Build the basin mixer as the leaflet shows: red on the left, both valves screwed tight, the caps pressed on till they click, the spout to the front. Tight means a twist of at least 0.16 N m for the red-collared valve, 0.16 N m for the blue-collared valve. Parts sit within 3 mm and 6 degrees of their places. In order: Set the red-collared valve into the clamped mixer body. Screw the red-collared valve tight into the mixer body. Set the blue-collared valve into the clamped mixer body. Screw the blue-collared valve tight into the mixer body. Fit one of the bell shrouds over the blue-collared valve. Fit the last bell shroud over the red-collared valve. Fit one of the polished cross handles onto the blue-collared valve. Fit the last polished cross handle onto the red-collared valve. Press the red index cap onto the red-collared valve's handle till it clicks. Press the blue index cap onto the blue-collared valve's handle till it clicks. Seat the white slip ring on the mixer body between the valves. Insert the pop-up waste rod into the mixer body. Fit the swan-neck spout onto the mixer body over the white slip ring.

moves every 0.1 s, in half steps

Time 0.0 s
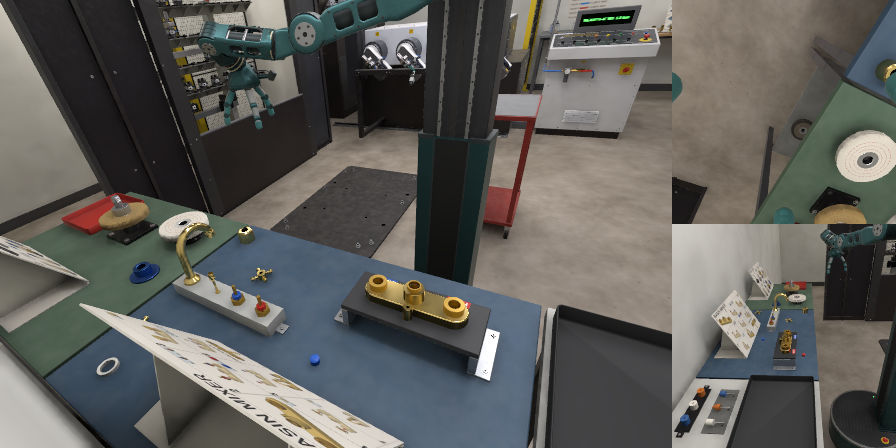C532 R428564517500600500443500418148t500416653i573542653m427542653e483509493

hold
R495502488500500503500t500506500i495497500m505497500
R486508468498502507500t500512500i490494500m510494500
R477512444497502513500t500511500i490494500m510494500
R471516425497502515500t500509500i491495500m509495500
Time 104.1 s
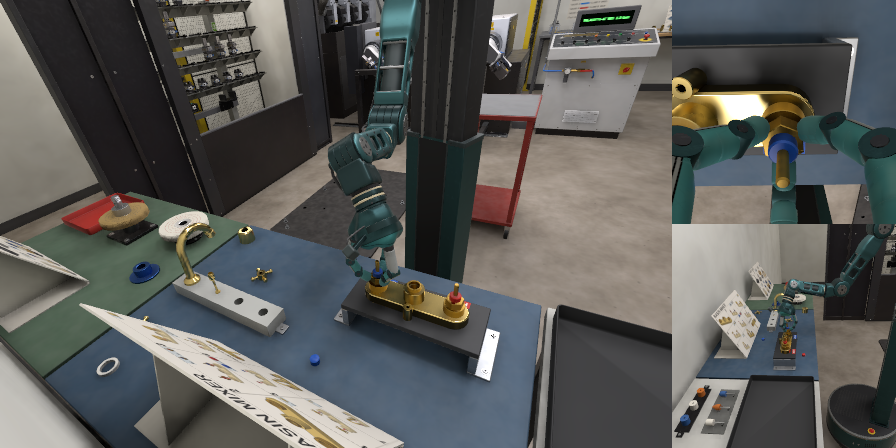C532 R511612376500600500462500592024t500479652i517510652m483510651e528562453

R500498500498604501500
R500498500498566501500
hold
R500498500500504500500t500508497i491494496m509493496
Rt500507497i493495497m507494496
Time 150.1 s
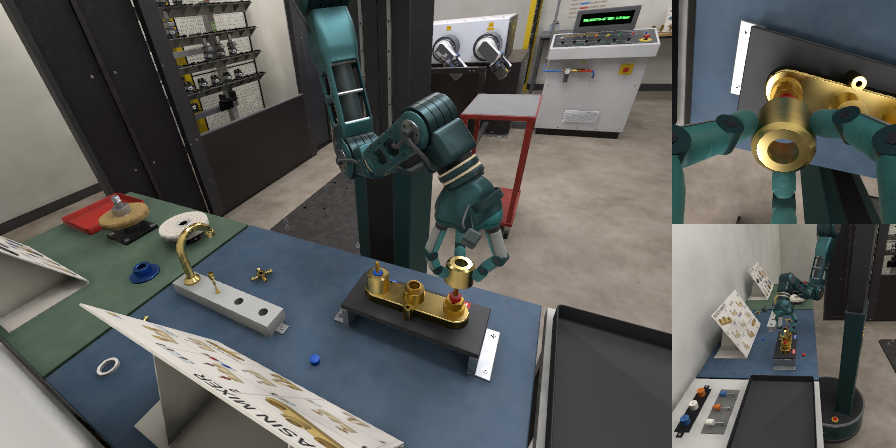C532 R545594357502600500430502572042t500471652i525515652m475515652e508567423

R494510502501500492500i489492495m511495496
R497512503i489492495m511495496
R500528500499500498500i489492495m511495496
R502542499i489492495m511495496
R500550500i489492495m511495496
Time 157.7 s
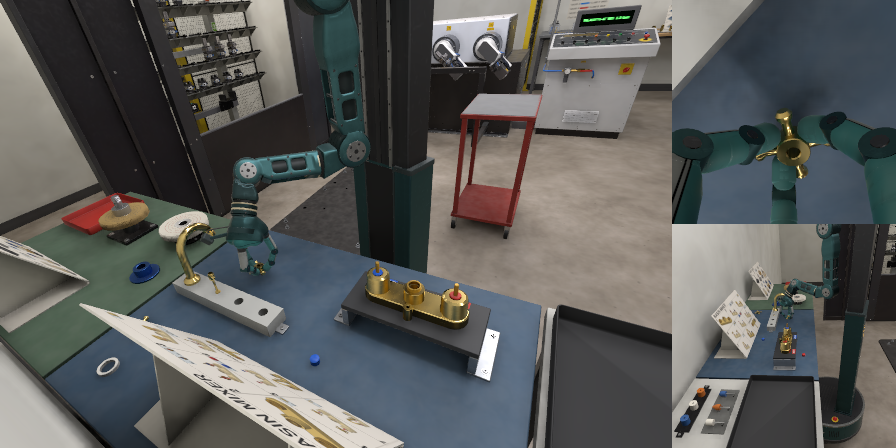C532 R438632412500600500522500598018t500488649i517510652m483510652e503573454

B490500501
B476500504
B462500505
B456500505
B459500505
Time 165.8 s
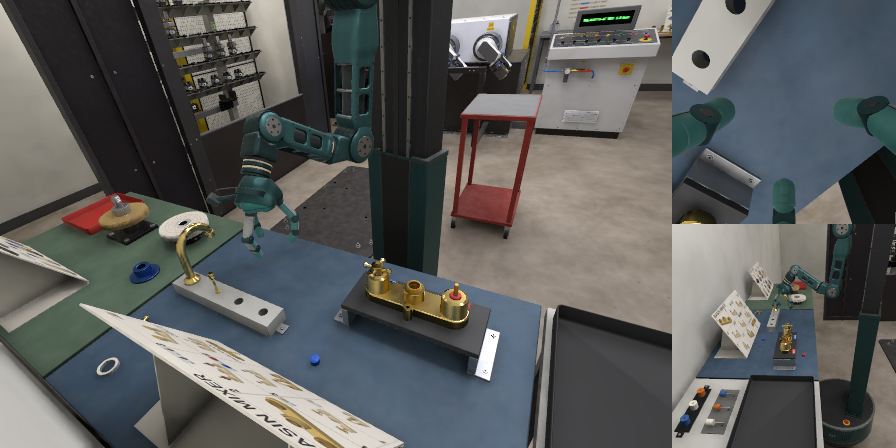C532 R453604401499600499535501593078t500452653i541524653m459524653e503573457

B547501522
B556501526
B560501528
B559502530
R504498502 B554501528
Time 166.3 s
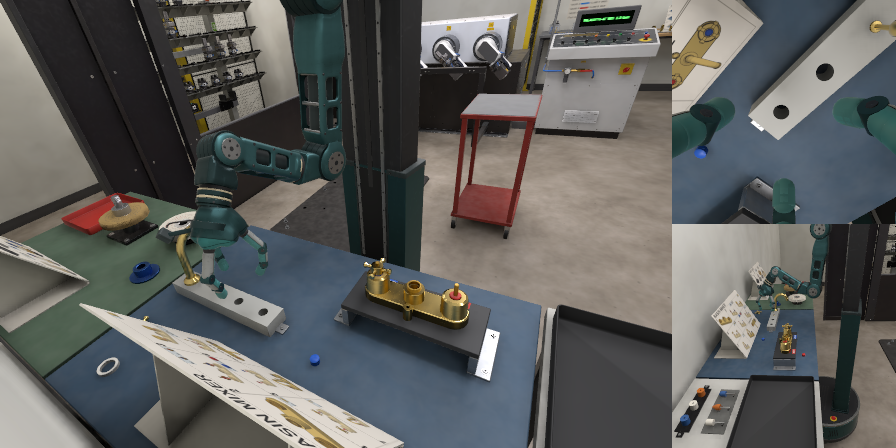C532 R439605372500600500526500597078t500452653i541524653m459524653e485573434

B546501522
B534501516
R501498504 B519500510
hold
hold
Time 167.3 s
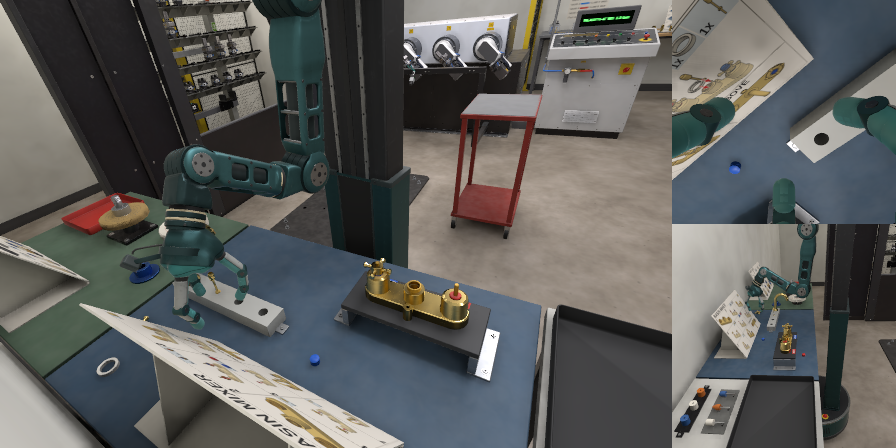C532 R434604357500600500521500598078t500452653i541524653m459524653e477573422

hold
hold
R488492505500504500500
R470486507500510500500
R438488516500516500500
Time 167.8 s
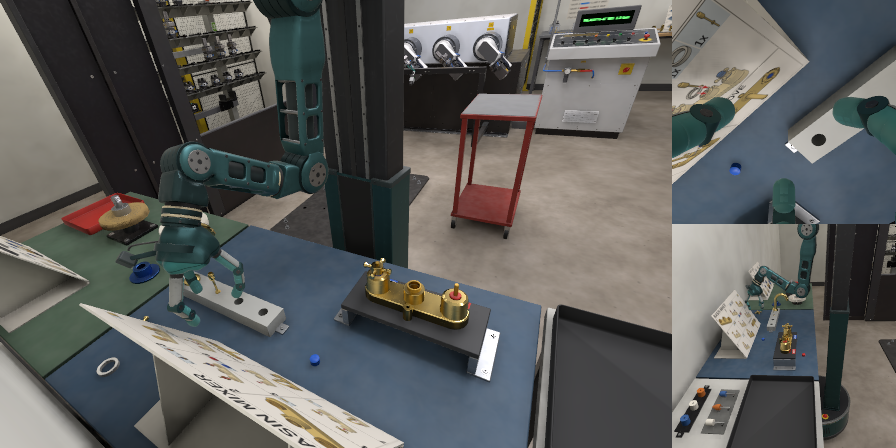C532 R432603358500600499524501597078t500452653i541524653m459524653e475572421

R413496524500522500500
R398504531500526500500
R396512532500528500500
R395520531501528502500
R397524529501526502500
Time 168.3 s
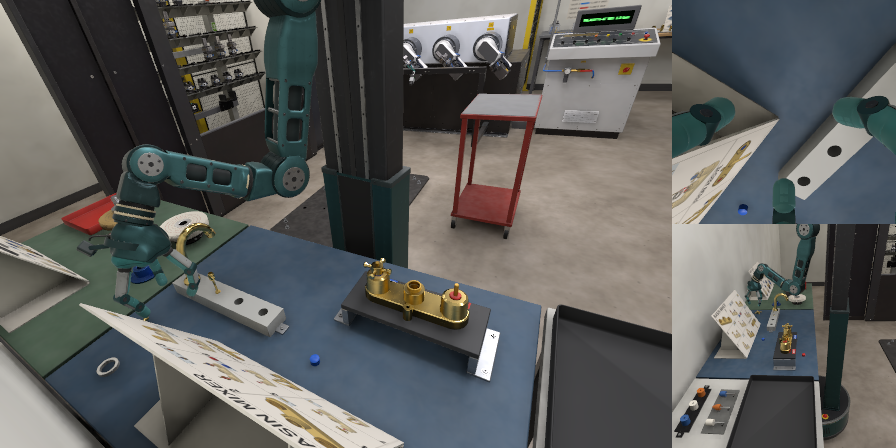C532 R406605366501600499546500589078t500452653i541524653m459524653e465571416

R397530529501526502500
R400536527500528503500
R403544527500528503500
R410552526500526503500
R429564521501524502500
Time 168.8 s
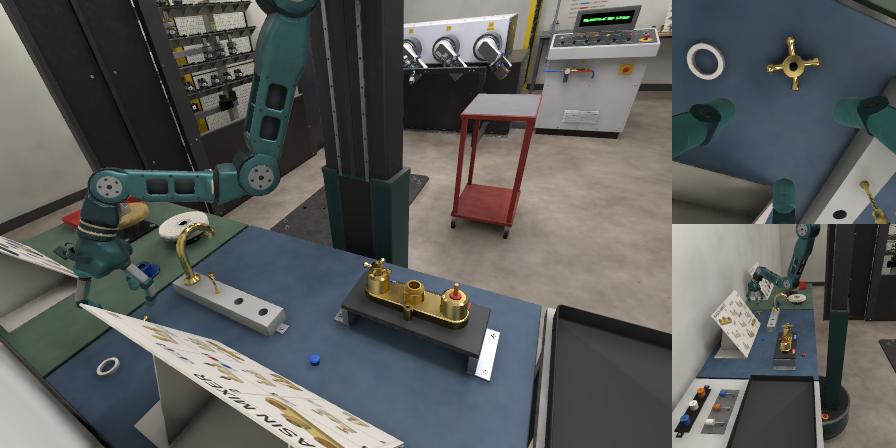C532 R380615374501600499566500575078t500452653i541524653m459524653e451566414

R449570514501522502500
R474558506500514503500
R493536501
R502516499
R503506497
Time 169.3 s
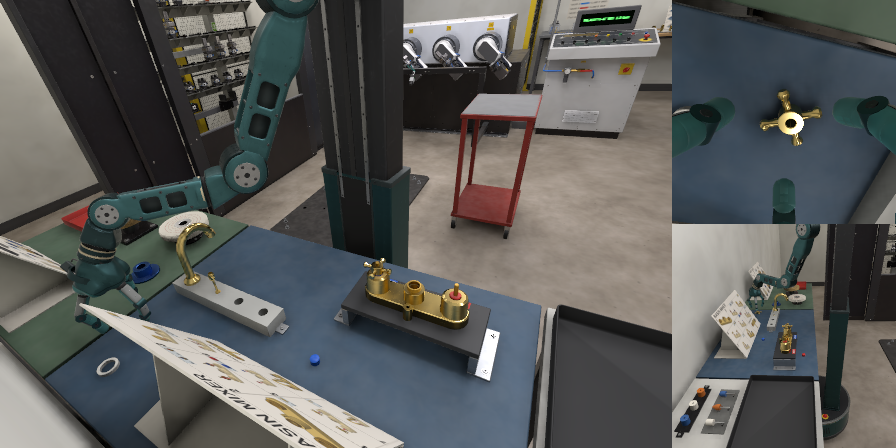C532 R372627376500600500574500567078t500452653i541524653m459524653e446564413

hold
hold
R500500500
hold
R500506500t500506500i495497500m505497500
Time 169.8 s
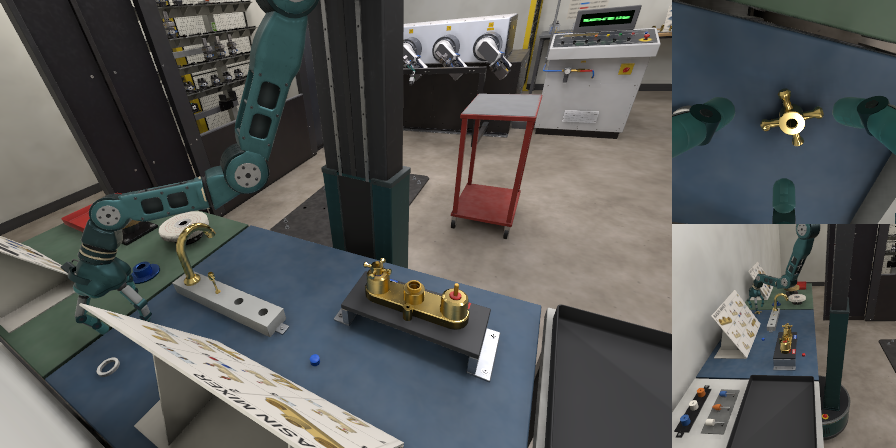C532 R373628376500600500574500567078t500452653i541524653m459524653e446564413

R500518500t500512500i490494500m510494500
R499532498t500513500i489494500m511494500
R499542498t500513500i489494500m511494500
R500540497t500513500i489494500m511494500
R502530499t500513500i489494500m511494500
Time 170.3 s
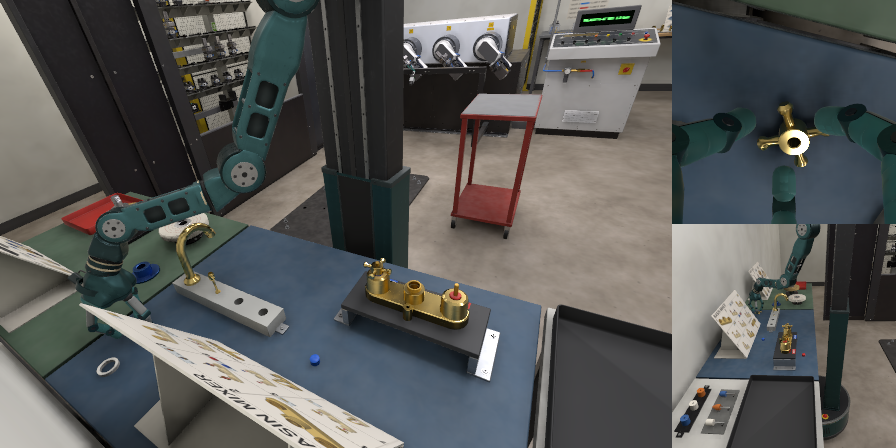C532 R372636375500600500574500567045t500470653i527516653m472516653e445563412

R501518502t500513500i489493500m511493500
Rt500513499i489493499m512493499
Rt500506499i488493499m512493499
R500502500t500506499i499499499m501500499
Rt500502499i495497497m505497497
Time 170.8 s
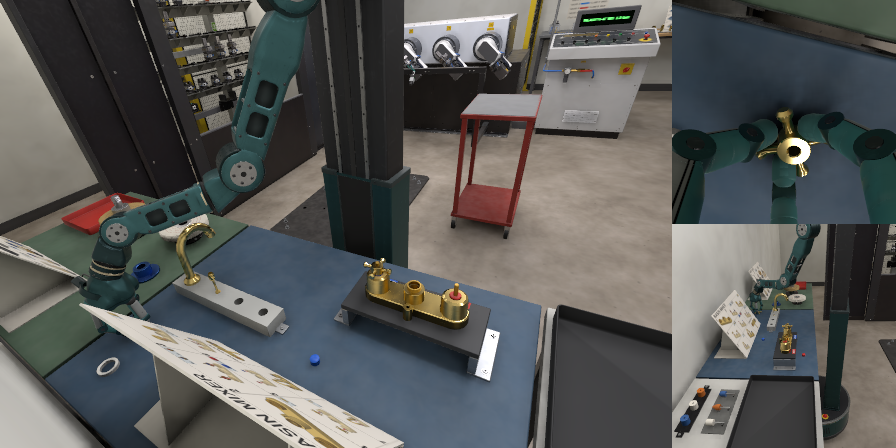C532 R373638375500600500574501567020t500486652i518510654m482510654e444563412

Rt500505498i491495495m509495495
Rt500506496i487492493m514492493
Rt500505497
hold
hold
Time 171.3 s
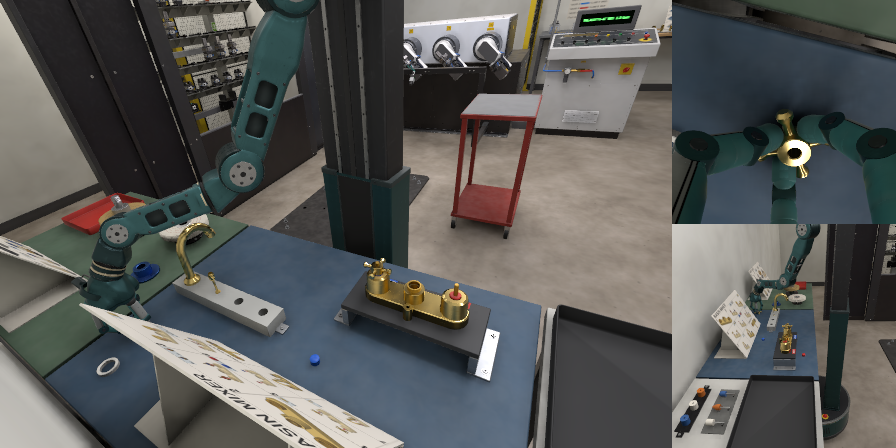C532 R373638375500600500574500567016t500490650i517510653m483510653e444563412

R500496500
R500486500
R509470498500494500500
R523452496500482500500
R544446497500470500500i487493494
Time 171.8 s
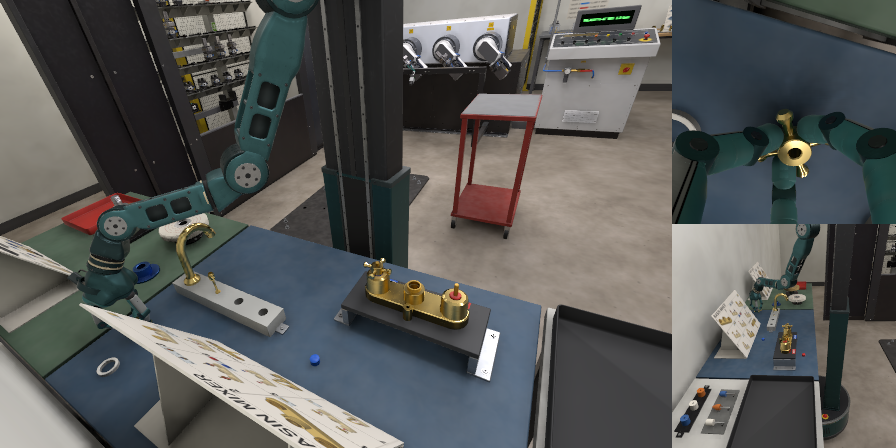C532 R375632375500600500570500571016t500490650i517510653m483510653e447565413

R563448494500464500500t500502499
R577456493500462500500m513493494
R584462492500462497500i487493494
R587466492500462497500i487493494
R586470491502462499500i487493494
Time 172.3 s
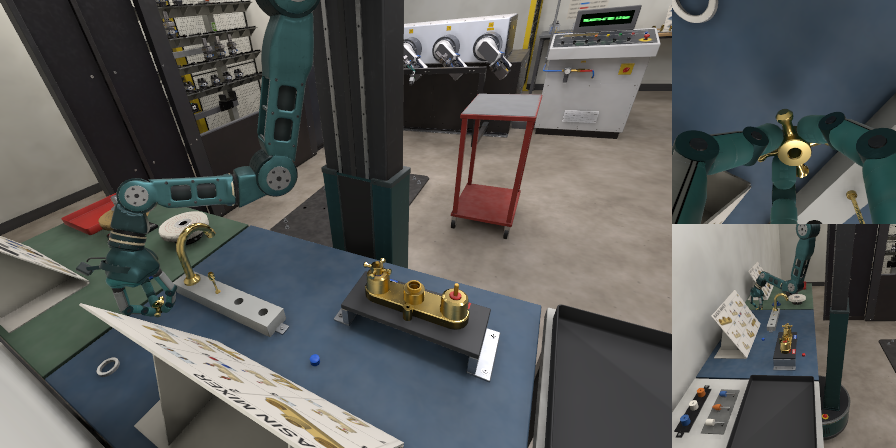C532 R395621373499600499542501591016t500490650i517510653m483510653e461570418

R586474491500460500500
R589474491499460498500i487493494
R589476491500462497500i487493494
R589476491500462497500
R589478491500462497500
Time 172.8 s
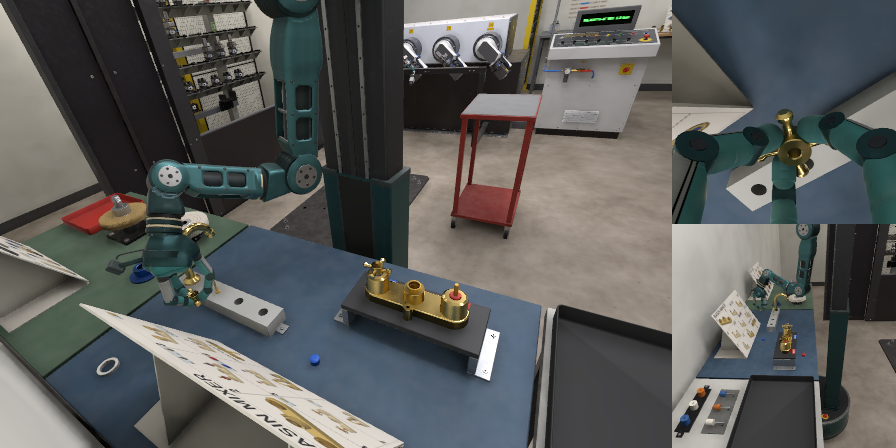C532 R418614371499600499508501600016t500490650i517510653m483510653e474572423

R589480491502462499500m514493493
R590480489502460499500m514493493
R592480491499460498500m514493493
R590482492499462498500m514493493
R589482491500462497500i486493493m514493493
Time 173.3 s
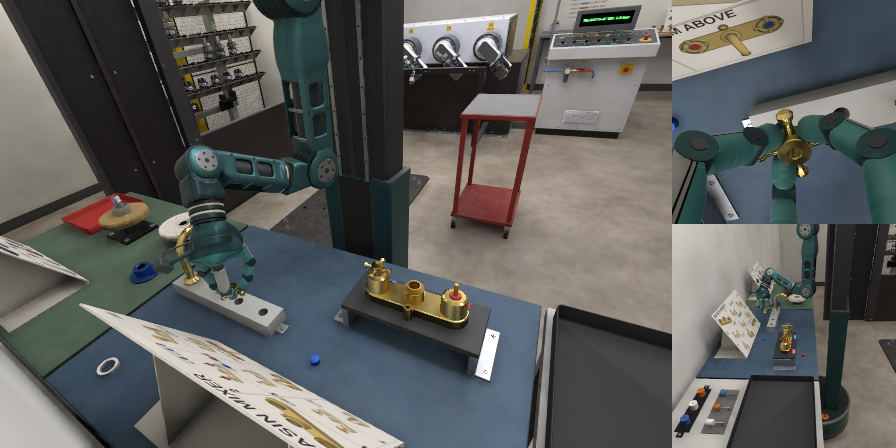C532 R442609368499600499472500596016t500490650i517510653m483510653e482573429

R589482491502462499500i486493493m514493493
R589484491502462499500i486493493m514494493
R589484491499462498500i486493493m514494493
R592484491499462498500i486493493m514494493
R592484491500462497500i486493494m514494494
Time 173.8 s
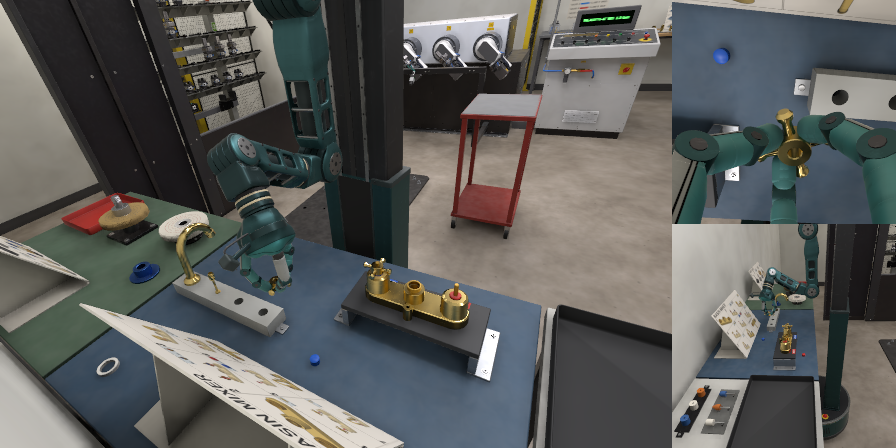C532 R466604366499600499440500580016t500490650i517510653m483510653e485573434

R590484489500462497500i486493494m514494494
R590486489500462497500i486493493m514494493
R590486489500462497500i486493493m514494493
R589486488499462498500i486494493m514494493
R590486489499462498500i486494493m514494493
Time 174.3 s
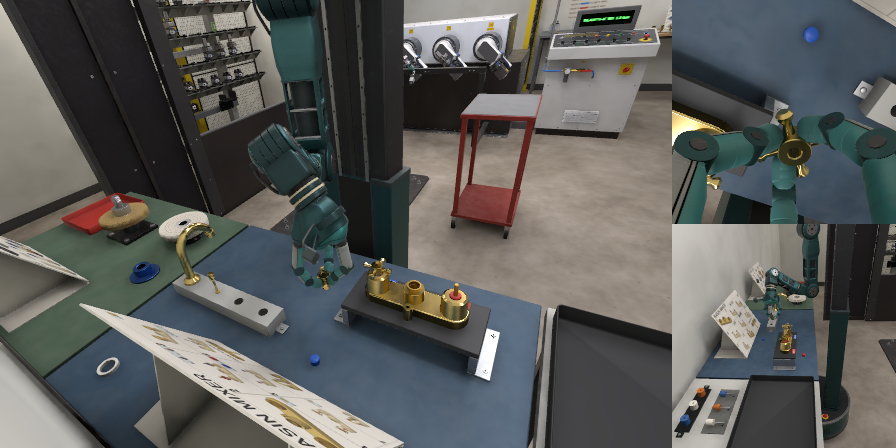C532 R490600363499600499416500554016t500490650i517510653m483510653e482573432

R590488489502462499500i486494493m514494493
R592488488502462499500i486494493m514494493
R593488487500462497500i486494493m514494493
R592488488500462497500i486494493m514494493
R592488488500462497500i486494493m514494493
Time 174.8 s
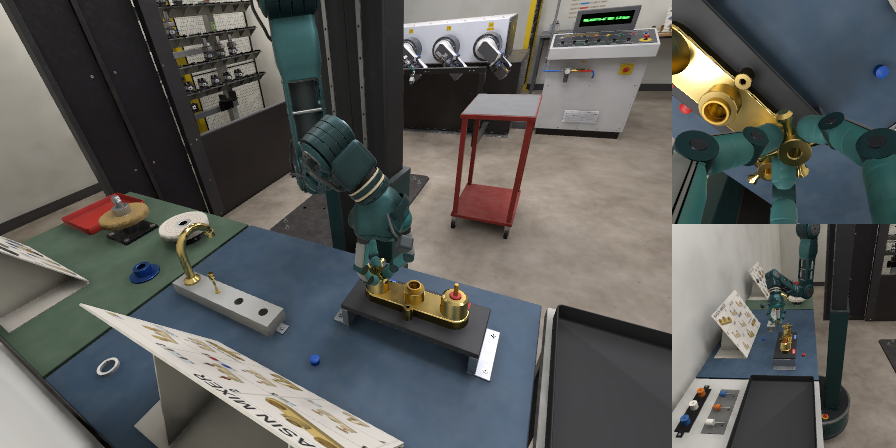C532 R514597361499600500402499521016t500490650i517510653m483510653e483573420

R593490490499462498500t500501500i486494493m514494493
R593490490500462500500i486494493m514494493
R592492491502462499500i486494493m514494493
R588492489500464497500t500502499i486494493m514494493
R582494492500466497500i486494493m514494493
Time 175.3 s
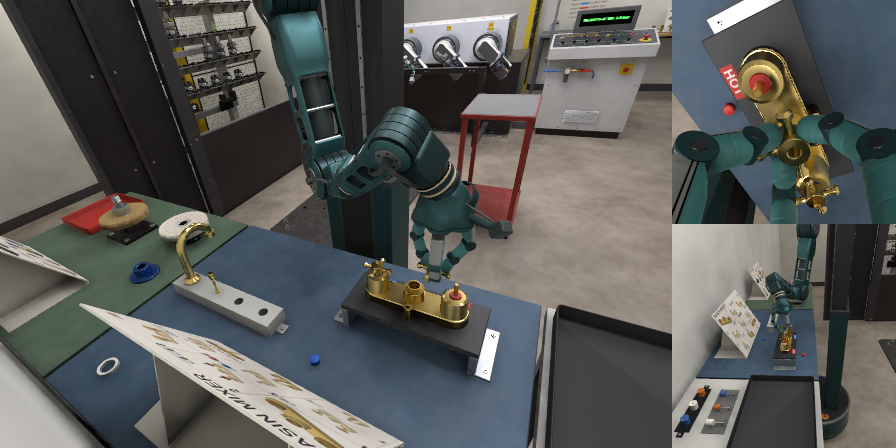C532 R538595358499600500401499487017t500490651i517510653m483510653e493569406

R560502494500474497500i486494493m514494493
R529516497500488500500i486494493m514494493
R504518499i486494493m514494493
R496510501i486494493m514494493
Ri486494493m514494493
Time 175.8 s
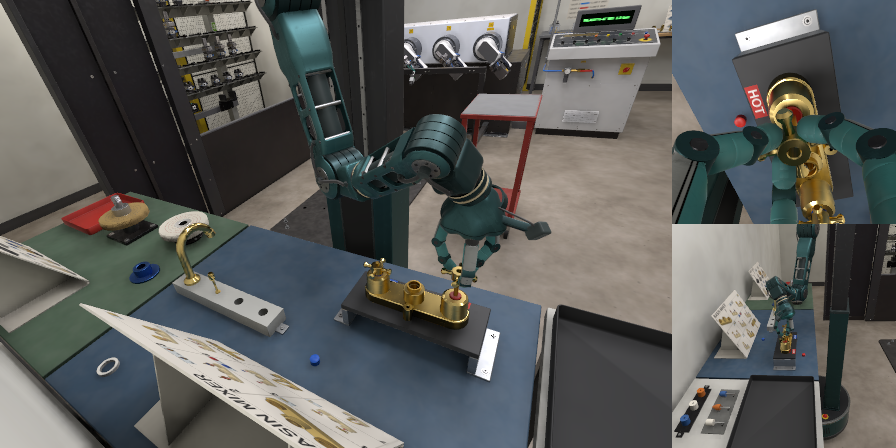C532 R546598357499600500403499475017t500490650i517510653m483510653e497568403

R500500500499500498500i486494493m514494493
Ri486494493m514494493
Ri486494493m514494493
R500504500i486494493m514494493
R499512498i486494493m514494493
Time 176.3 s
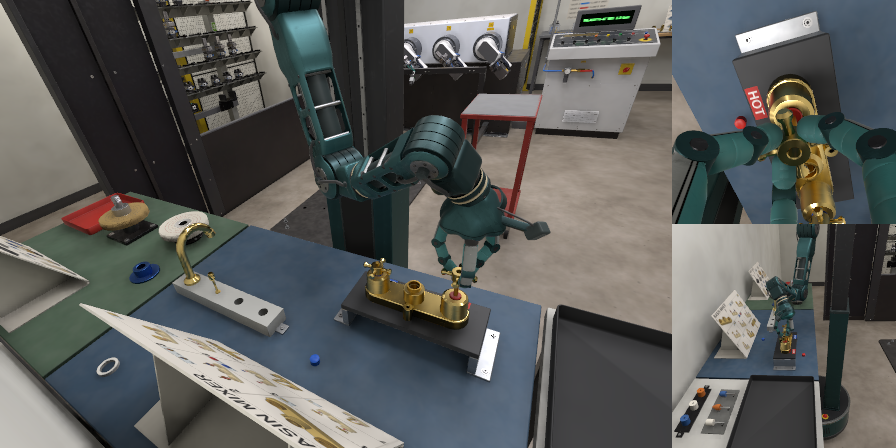C532 R547598357500600499403500475017t500490650i517510653m483510653e497568404

R499520498500502500500i486494493m514494493
R499524498i486494493m514494493
R500526500i486494493m514494493
R500528500i486494493m514494493
R500526500i486494493m514494493
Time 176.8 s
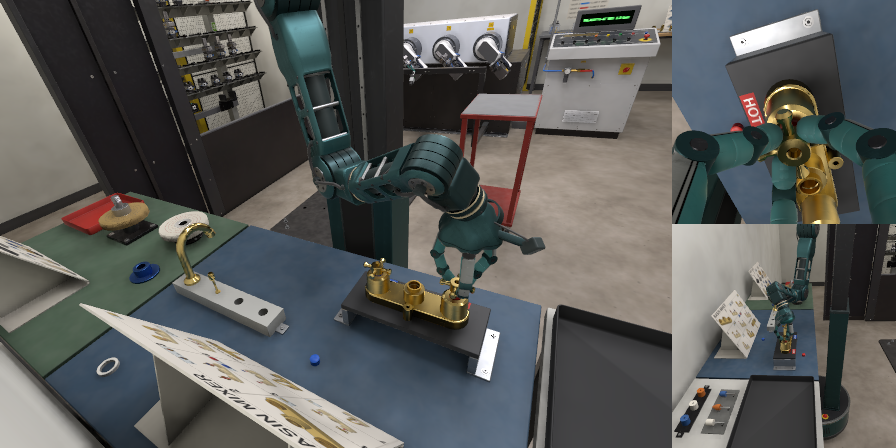C532 R546605357500600499403500476017t500490650i517510653m483510652e496569406

R502520499i486494493m514494493
R502510499i486494493m514494493
R500504500i486494493m515494493
Ri486494494m515494494
Ri486494494m514494494
Ri486494493m514494493
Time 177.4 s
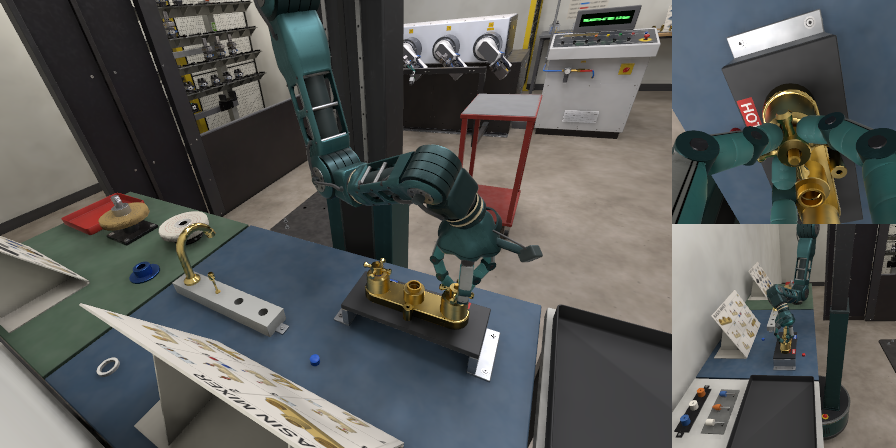C532 R546607357500600499403500476016t500490650i517510653m482510652e495569406

Rt500501500i493497497m507497497
R500500500t500499500i499500500m501500500
Ri501500500m499500500
R502498499t500498500i501501500m499501500
R500490500t500498500i502501500m498501500
R500478500t500497500
R500462506500492500500t500488501i507504499m493504499
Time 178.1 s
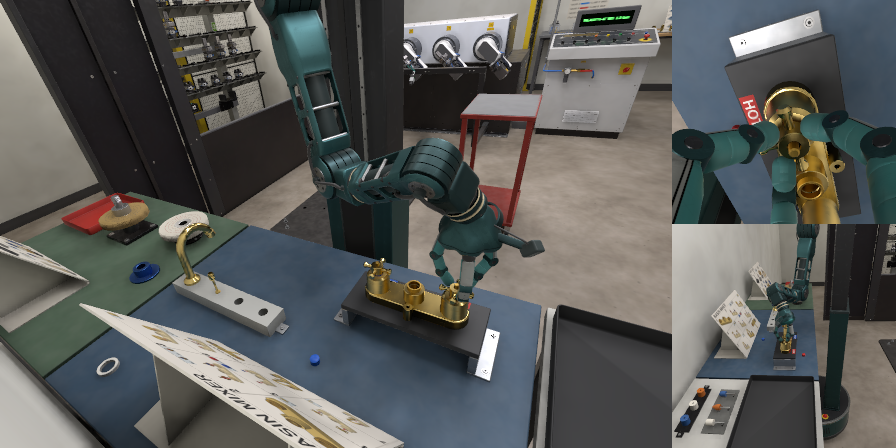C532 R546604357500600499403500475023t500486651i520511653m480512653e495569406

R500446516500480500500t500485501
R500450534501468502500i504503500m495503500
R499472558501464502500t500494501m499501500
R499502571501462502500
R498530572500462500500t500499501
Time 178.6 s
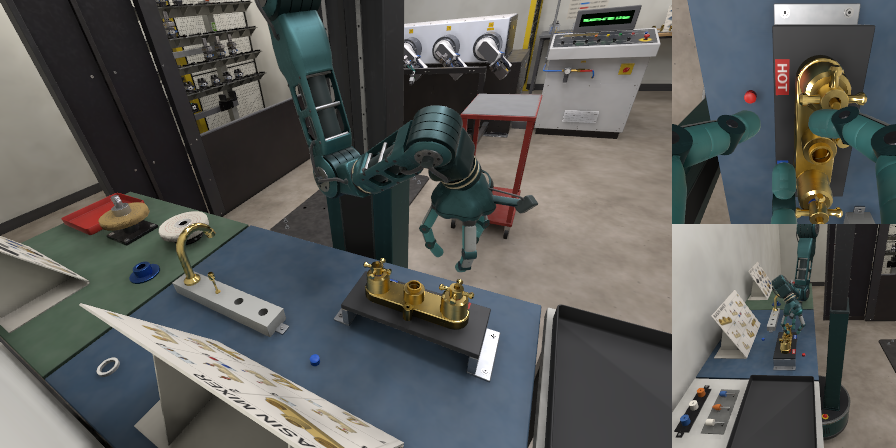C532 R546597370500600499415499448041t500472652i525515653m474515652e496569407

R499552564502460499500
R500566552503460500500t500499500
R499574540501462502500
R499578530500462500500
R500576521502462499500
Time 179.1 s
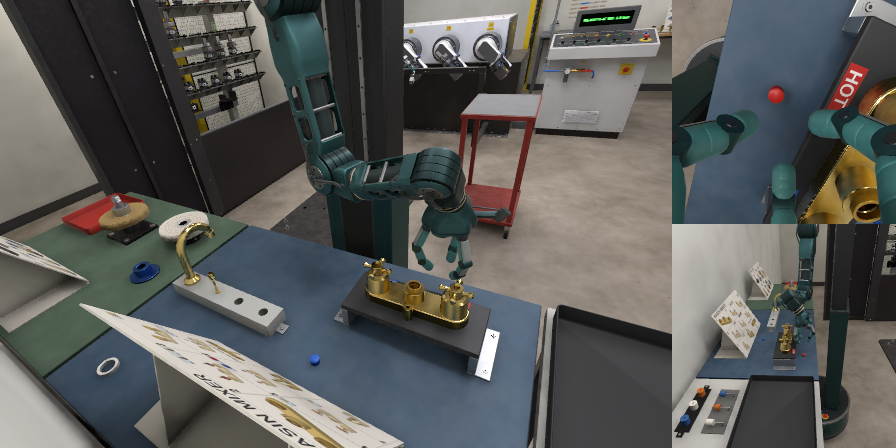C532 R546616382500600499439499421042t500471652i525515653m474515652e492571416

R500574513500466500500
R500562506500474500500
R500542503
R500524500
hold
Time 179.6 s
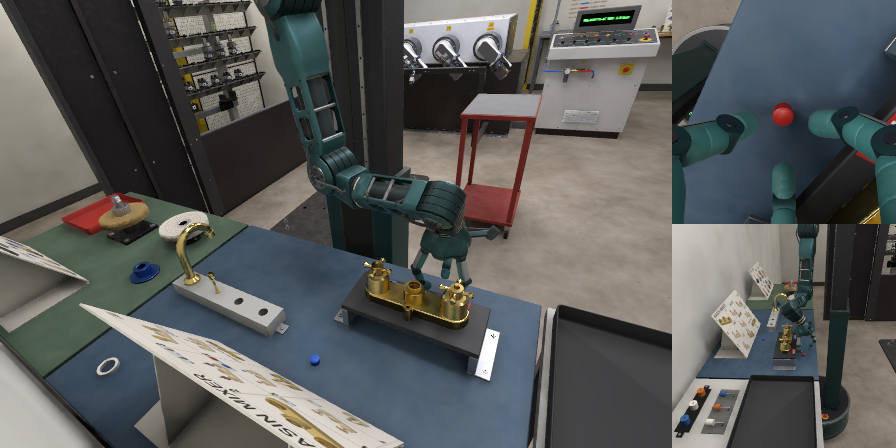C532 R546628383500600500451500413042t500471652i525515653m474515652e493571416

hold
hold
hold
R500512500t500503500i497498500m502499500
R500524500t500505500i495497500m504498500
R500534500
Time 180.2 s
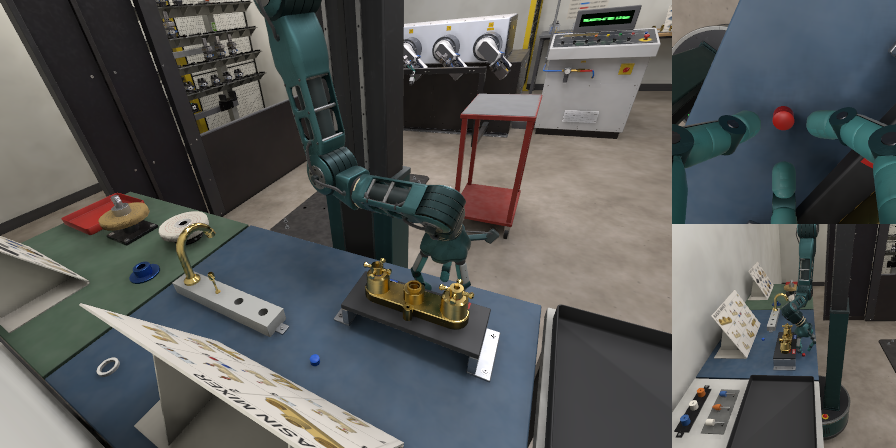C532 R546631383500600500451500413037t500473652i523513653m476514652e492571416

R500538500t500505500i495497500m504498500
R500532500t500505500i495497500m504498500
R498522501t500505500i495497500m504498500
R498512501t500505500i495497500m504498500
Rt500505500i495497499m504498500
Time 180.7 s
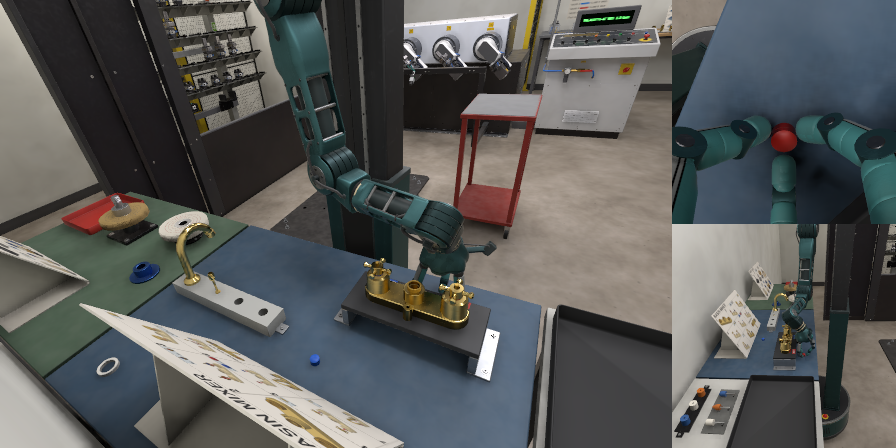C532 R546638383500600500451500413023t500481652i516509653m481511652e493571416

Rt500505500i495497499m504498500
Rt500505500i495497500m504498500
Rt500501500i499500500m502499500
Rt500503498i496498497m504498497
Rt500506496i492495494m508495495
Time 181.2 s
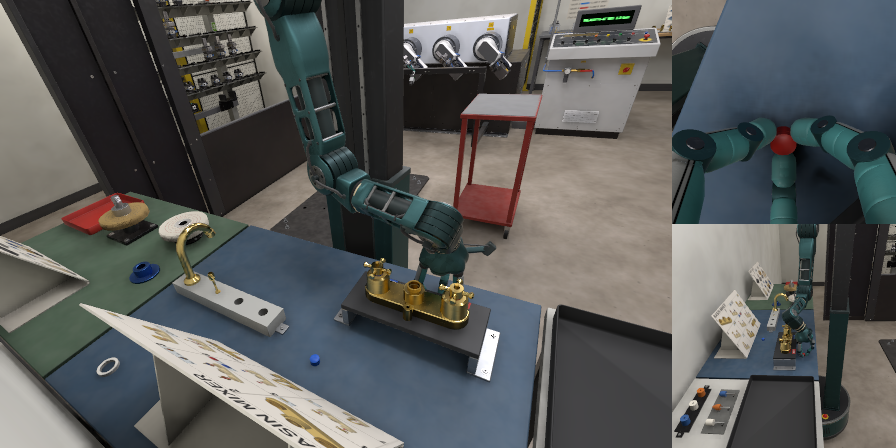C532 R546638383500600500451500413016t500484653i513507653m484509653e493571416

R500498500t500509495i489494493m511494494
R500490500t500508496
R500478500500502500500i490494495
R500460500500510500500
R499442498500520500500
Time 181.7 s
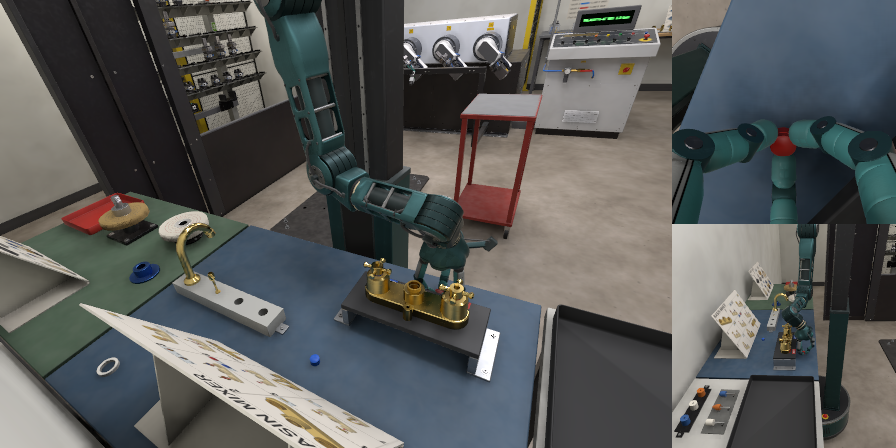C532 R546633383500600500449500414014t500486652i512507652m485509652e492572416

R500426497500528500500
R500418497500534500500
R499416493500534500500
R499414490500534500500
R500416482500534500500
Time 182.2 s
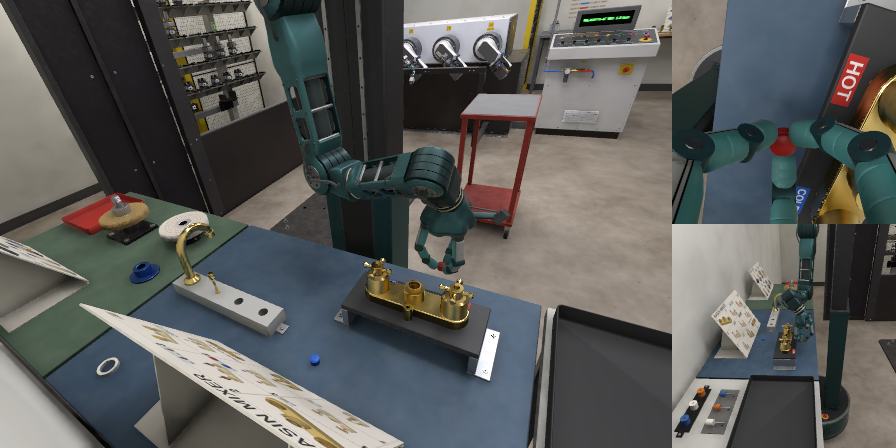C532 R546612382500600499426500433014t500486652i512507652m485509652e490572418

R498420470501536502500
R497432456501534502500
R497444440500534500500
R495462426500534500500
R494480419500534500500
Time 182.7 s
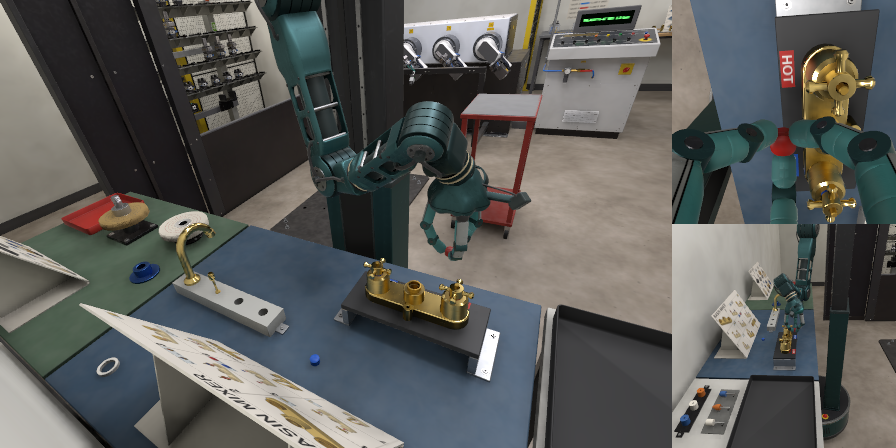C532 R545595369500600500409500459014t500486652i512507652m485509652e495570408

R495494429500528500500
R496502446498522501500
R497512471498512501500
R499520493
R500516503
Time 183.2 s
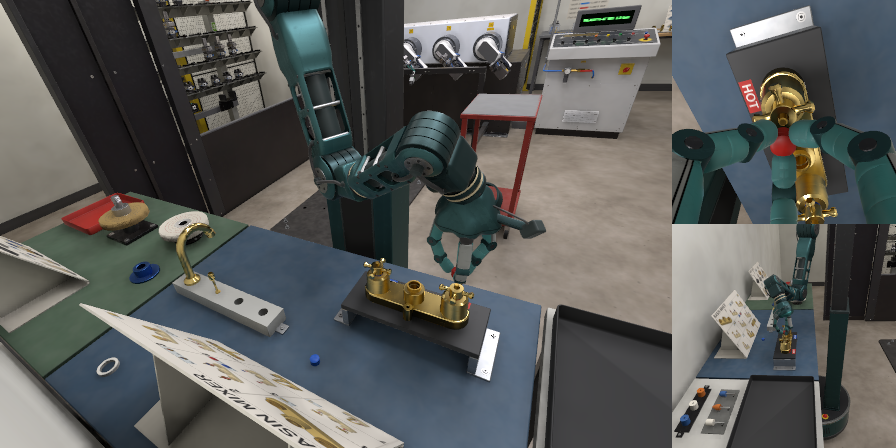C532 R544597357499600500403500475014t500486652i512507652m485509652e496568403

R501506502
R500500500499500498500
hold
hold
R500512497
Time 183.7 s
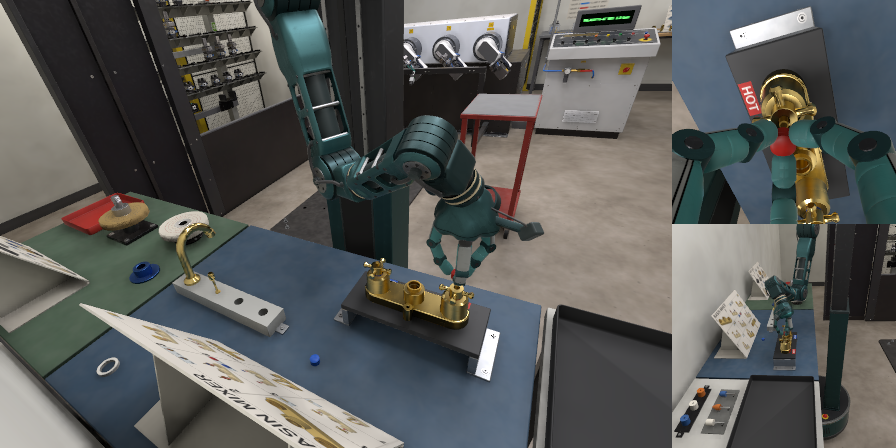C532 R544598357500600499403500475014t500486652i512507652m485509652e496568404

R502522496
R500524497
R500520500
R500522500
R500522500
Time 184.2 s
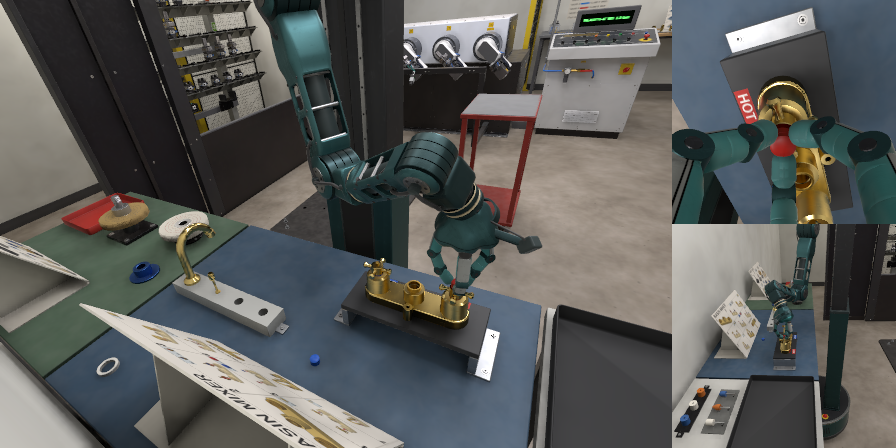C532 R545603356500600499403500475013t500486651i511507652m485509651e495569405

R498518501
R500512500
R500502500
R500492500
R500492500
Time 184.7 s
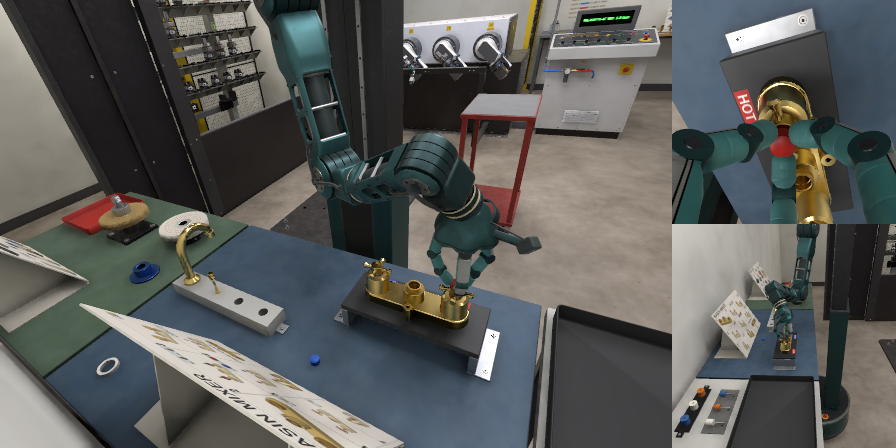C532 R545603356500600500403500475014t500485652i512507652m485509651e495569405

hold
hold
R500498500t500504499i495497498m505497498
R500500500t500501500i499500500m499500500
Rt500499500i501500500
R500496500t500498499i501501499m499501499
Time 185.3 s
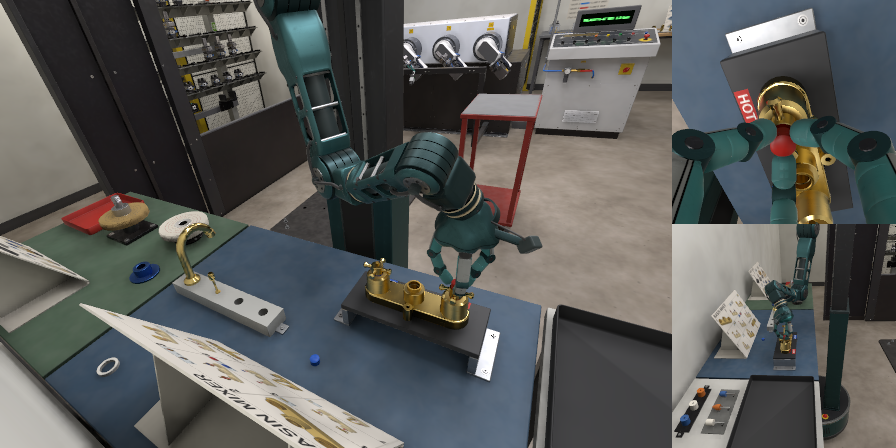C532 R545603356500600499403500475016t500484652i513507653m483510652e495569405

R498486501t500498499i502501499m498501499
R496472498t500497500i502501500m498501500
R483466486500504500500t500491501i509505501m492504501
R466466471500506500500t500489501i511506501m492505501
R439482462500510500500m494503500
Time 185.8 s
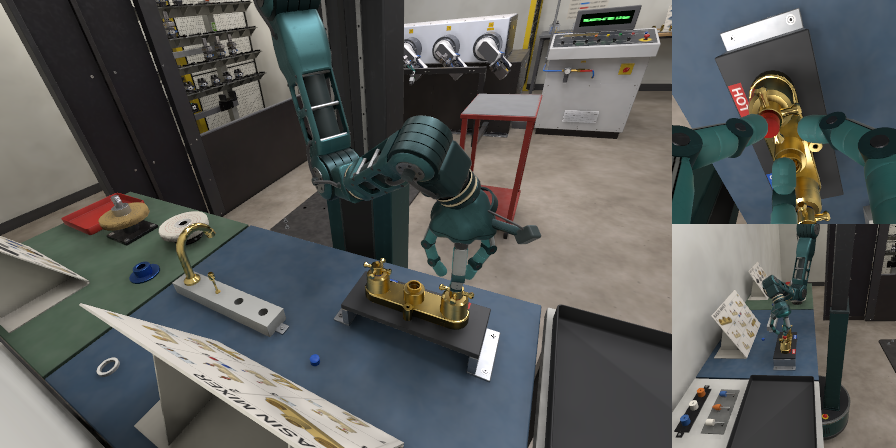C532 R541596353500600499403500477032t500475652i520511652m477513652e495568402

R419500456501512502500m498501500
R407512461501512502500
R405520468500512500500
R403528477500512500500
R402530483498512501500
